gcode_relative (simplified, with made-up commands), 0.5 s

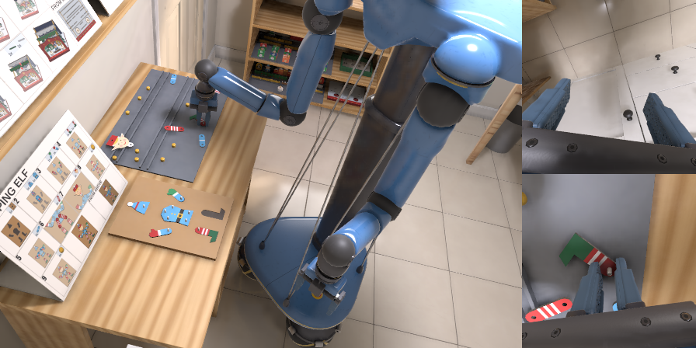R 295 -464 22, 0 0 -100, -79 61 0, 20. L 407 303 53, 3 1 -100, -26 97 0, 94. Base. Camera 964 578 1120, -47 -49 -74, -80 58 13

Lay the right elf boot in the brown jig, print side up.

T1 G91 G1 X0.1 Y0.0 Z2.7 A0.0 B0.0 C0.0 S0.0
